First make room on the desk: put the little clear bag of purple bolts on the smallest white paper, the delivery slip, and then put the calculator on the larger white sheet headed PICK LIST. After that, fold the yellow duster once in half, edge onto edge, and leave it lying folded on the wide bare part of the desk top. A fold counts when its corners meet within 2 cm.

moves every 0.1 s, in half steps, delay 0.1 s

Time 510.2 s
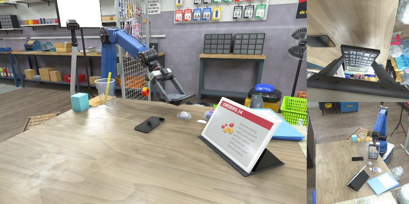C519 R537576484552568448571500571109

R615494470497488496500
R615496470497486496500
R613496469497486496500
R616494468497488496500
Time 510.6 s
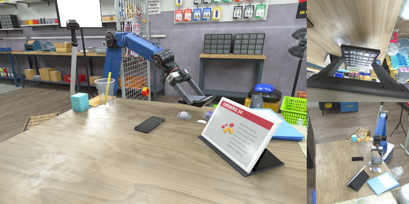C519 R561577477557567452564500577109

R616494468497488496500
R615494470497488496500
R613496469499488497500
R614494467500488496500
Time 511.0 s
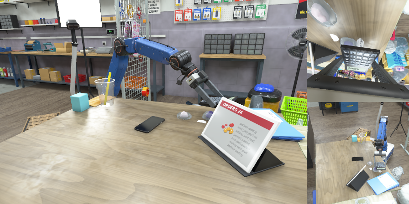C519 R584577470561566457558500582109

R616494468498488495500
R615494470497488496500
R605494471497488496500
R594496475497490496500
